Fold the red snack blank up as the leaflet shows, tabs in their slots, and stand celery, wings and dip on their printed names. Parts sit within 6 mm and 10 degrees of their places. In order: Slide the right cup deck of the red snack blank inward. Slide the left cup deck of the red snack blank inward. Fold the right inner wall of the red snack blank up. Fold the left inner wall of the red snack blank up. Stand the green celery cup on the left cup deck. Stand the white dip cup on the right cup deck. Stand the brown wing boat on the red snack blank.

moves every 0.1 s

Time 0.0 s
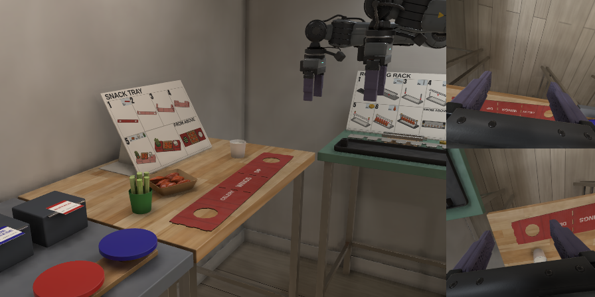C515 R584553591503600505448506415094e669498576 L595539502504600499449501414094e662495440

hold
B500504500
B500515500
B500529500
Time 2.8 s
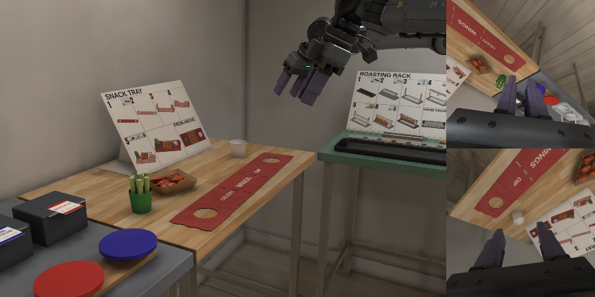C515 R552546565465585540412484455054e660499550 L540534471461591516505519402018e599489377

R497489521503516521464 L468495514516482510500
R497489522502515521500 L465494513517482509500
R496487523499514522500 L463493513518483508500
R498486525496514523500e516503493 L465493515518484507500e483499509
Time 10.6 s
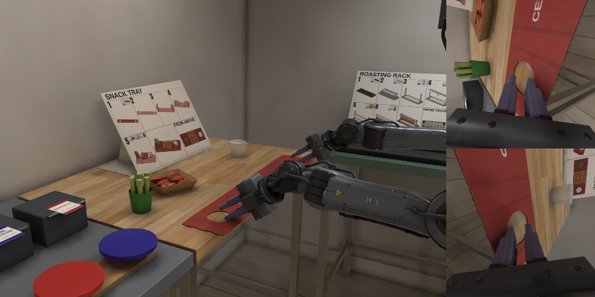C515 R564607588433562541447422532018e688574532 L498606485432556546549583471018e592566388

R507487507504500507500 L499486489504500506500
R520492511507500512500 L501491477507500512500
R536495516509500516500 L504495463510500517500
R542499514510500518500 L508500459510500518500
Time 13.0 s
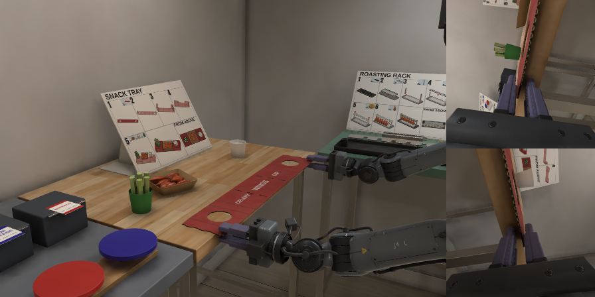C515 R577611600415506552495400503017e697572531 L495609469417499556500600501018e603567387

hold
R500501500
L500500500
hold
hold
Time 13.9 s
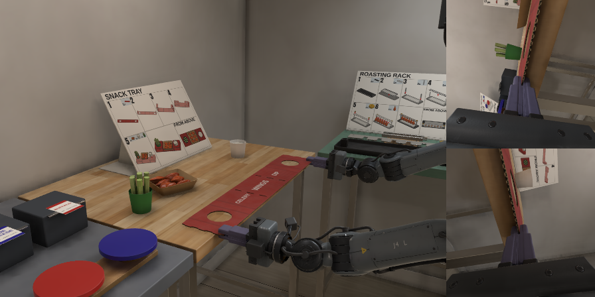C515 R577611600415505552495400502002e697572531 L495608469417499556499600501002e603567387

R501501500504500497500 L500500500496500502500
R501500500509500494500 L500499500491500505500
R501499500515500491500 L501498500485500508500
R500498500520500488500 L501497501480500511500
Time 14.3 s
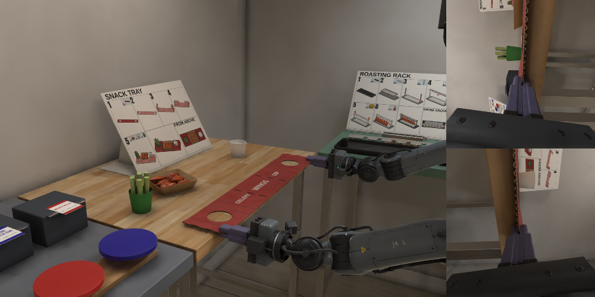C515 R577611600415505553485402486002e698571532 L496607469417500556489598485002e602567386

R500498499524500485500 L501497501476500514500
R499498498527500484500 L500496502473500515500
R499498497529500483500 L501496502471500516500e487494493
R499498497530500482500 L502497503470500517500e486494493
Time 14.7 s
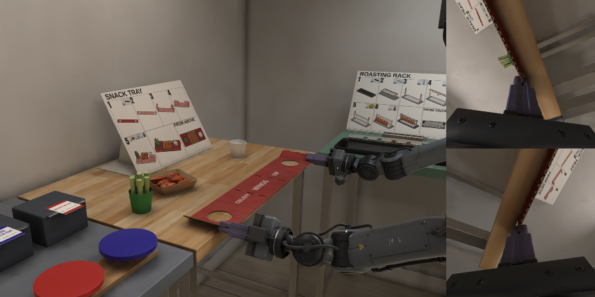C515 R577610600417504555463421450002e700570536 L496605471417501555467579448002e597565384

R498498496531500481500 L502497503470500517500
R498499496530500482500 L503497504470500517500
R498500495530500482500e502496516 L503497504470500517500
R497500495531500482500 L503498505470500517500
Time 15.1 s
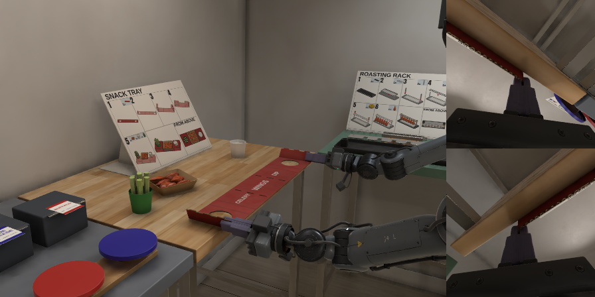C515 R577609600418502557446463424002e702569542 L498603473416503554451537421002e593563382

R497501494530500482500 L503499505470500516500
R497500494530500482500 L503498505470500516500
R497491493530500482500 L504489506470501516500
R496480491530500482500 L505479508470501517500
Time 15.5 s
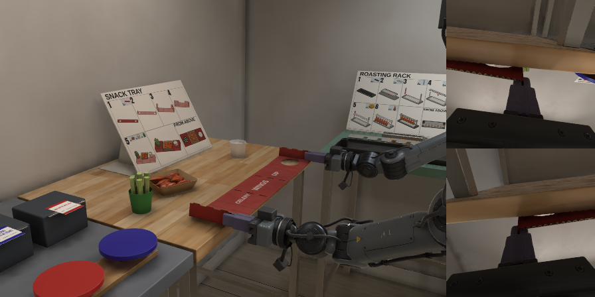C515 R577606600418499558443515419002e702567548 L500600476415504552448486416002e589562381

R494475488530500482500 L507475511470500517500e486491492
R491476484530499482500 L508475515470500517500
R488479482530499483500 L509478519471501517500
R486483480529499483500 L509482522471501516500
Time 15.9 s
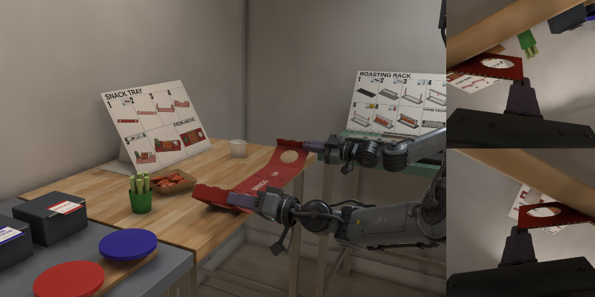C515 R574594596418496557454563437002e703565553 L503591482414503550459438433002e583558379

R484485478529499482500 L509485525471501516500
R482488478530500482500 L508487527471501517500
R480492478530500483500 L509491528470500517500
R480495478529499482500 L510494529470500516500
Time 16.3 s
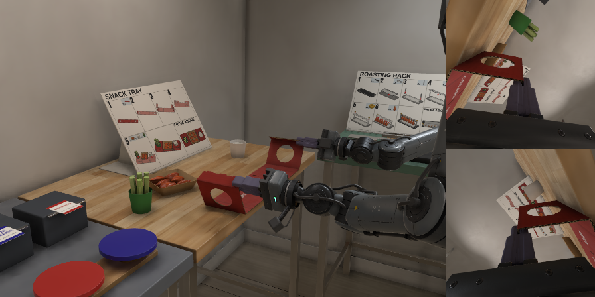C515 R566587588416494554475593473002e698567555 L507587493413502549481407469002e580561384

R479500478529499482500 L509498529470500516500e492508522
R479502478530500482500 L508501529470500516500
R479503477530500482500 L507501529470501516500
R479503477530500482500 L508501528470501517500
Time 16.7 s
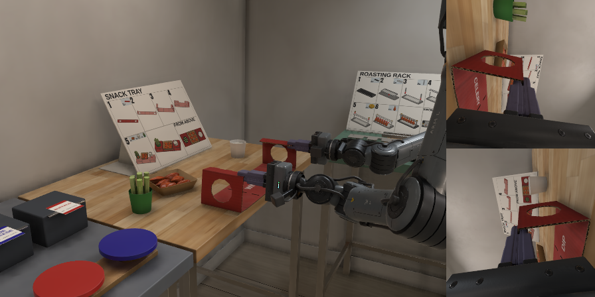C515 R557585578415494552503599516002e688570553 L510587505412501548506401513002e578564394

R480503478530499482500 L509502528470501517500
R481504480530499483500e475503500 L509504528471501517500
R482507480530499483500 L509509527471501517500
R484510480529499483500 L510512525470501517500
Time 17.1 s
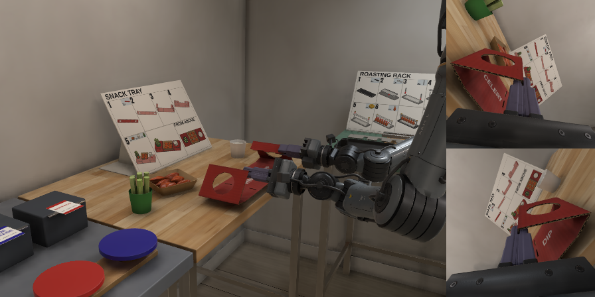C515 R548586569413495549528578557002e677572552 L514591516413498548531421553002e578568406

R487514481528499483500 L511514522471501516500
R490516482528499484500 L511515518472501516500e498502523
R493517485527499485500 L509516515473501516500e498501520
R494518488526499485500 L507517512474501515500e500501517
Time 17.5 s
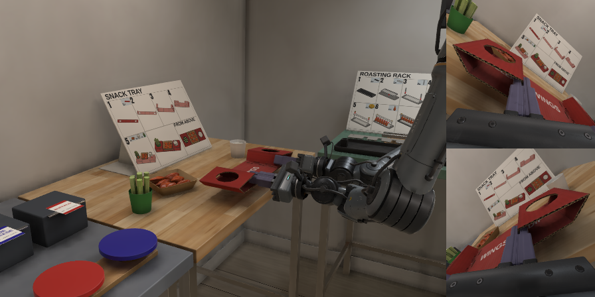C515 R543592560412497548543540581002e669572549 L518598522413496550547459578002e578569416

R495517490524499485500 L506518509475501513500e501502515
R497516493522499487500 L504517506478501512500e500501513
R497514495518499490500 L502514504482501511500e500501511
R498512496514500492500 L501511502485500508500e500501508
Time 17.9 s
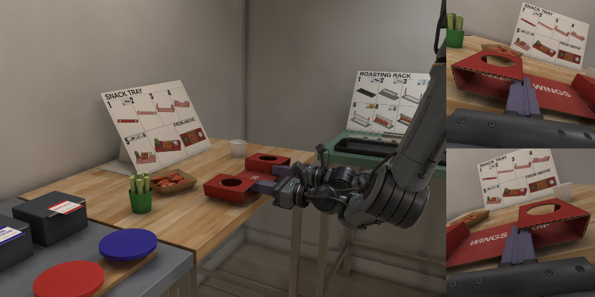C515 R541599557412499547547505588002e664572547 L519604524414496551551494586002e578569421

R498507496508500495500 L501506502491500504500
R498502496503499498500 L501502503
R498500497 L502501503
R498500497 L502501503
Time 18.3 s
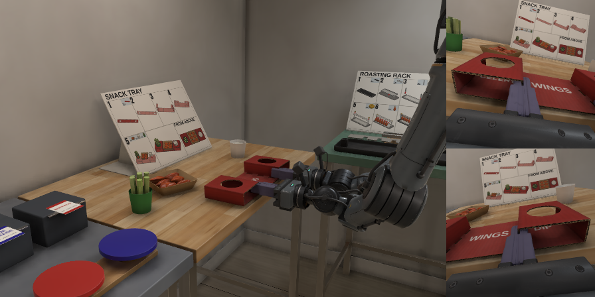C515 R540600555411500546546500589002e662572546 L520605525414496551551499586002e578569423

R498500496 L502501503
R498501496 L502501504
R498501496
L502501503500501500500
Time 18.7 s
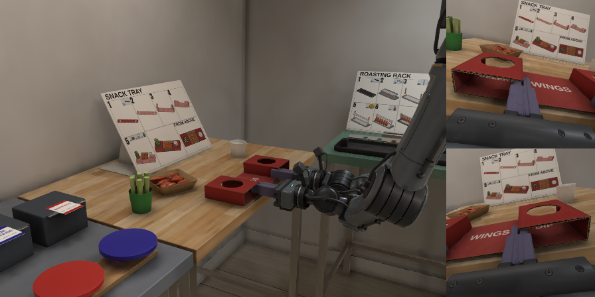C515 R539600555412500547547500588002e661573545 L520606525414496551551499586002e579570424

R499500497
hold
hold
R499501497 L502502502
R499503498 L502503501
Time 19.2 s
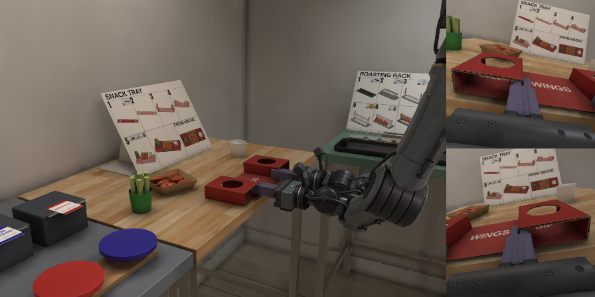C515 R539601555412500547547499588002e661573545 L520606525414496551551499586002e579570424

R500503498 L501503501
R500503499500500500515 L501503501500500500514
R500502499500500499511 L501503501500500499511
hold
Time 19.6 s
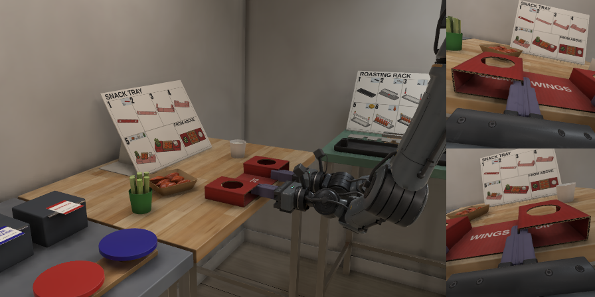C515 R539601555412499547547500588002e661573545 L520607525414495551551500586002e580570425

hold
L500500500
hold
hold
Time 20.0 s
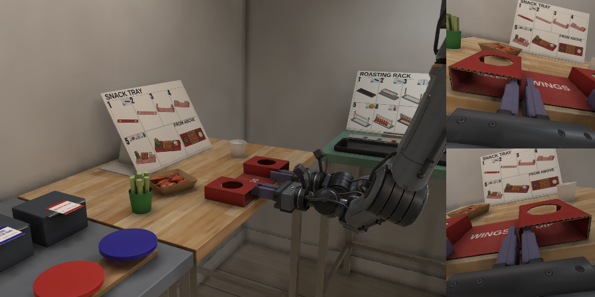C515 R539602554411500547547499589013e661573545 L520607525414496551551499586013e580570425

hold
R501500500 L501500500
R503500498 L504500497
R508500496500500500540 L509499494500500500540
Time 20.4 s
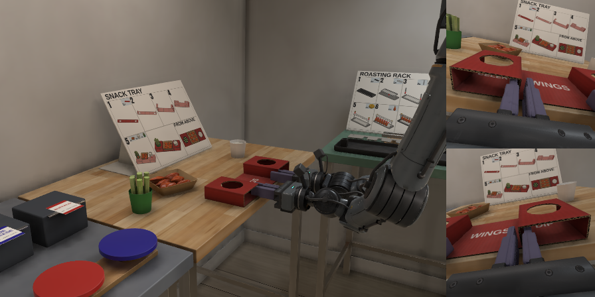C515 R540602554411500547547499589013e662573545 L521607525414496551551499586013e580570424

R518499491499500500540 L517497488500500499540
R524496488498500500540 L522492484501500496540
R520485495493501498540 L513479485503499491540
R510472506487501496540 L496468488504499485540
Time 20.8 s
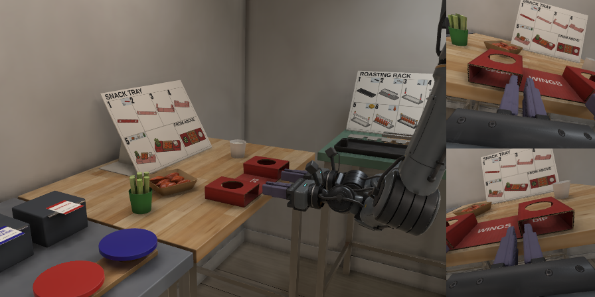C515 R548599550412504547547504588023e669573546 L528603519414502551551494586020e580570415

R501466517485501495540 L478464489503499483540
R497468522486501494540 L467467486500499484540e470481472
R492476529489501492531 L460479482497499488537e468477474
R486485537493500491500 L454491481494500492500e470476475
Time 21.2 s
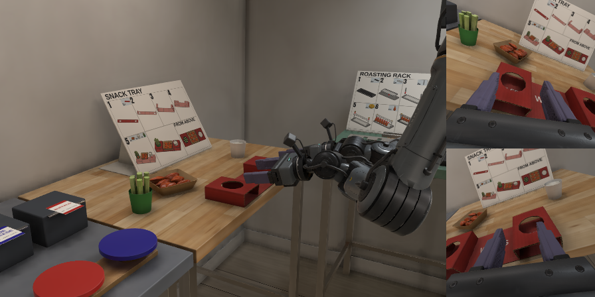C515 R547586561414522546549517585060e674570557 L516591513416522549546483587077e568562403

R482492542496499490500 L450498483493501494500
R481497542498499490500 L449500484492502494500
R480498541499499490500 L449500483492502494500
R480499542500498490500 L449500482492502495500
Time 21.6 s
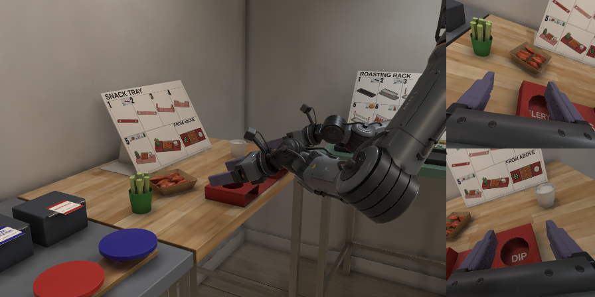C515 R539584579418536544551513585082e670564569 L494590506419535547547489588086e557551394

R481499543499498490500 L449501483493502495500
R481500543499498490500 L450501483493502494500
R481500542499497490500 L451500482492503494500
R482499541499497490500 L451499482492503494500
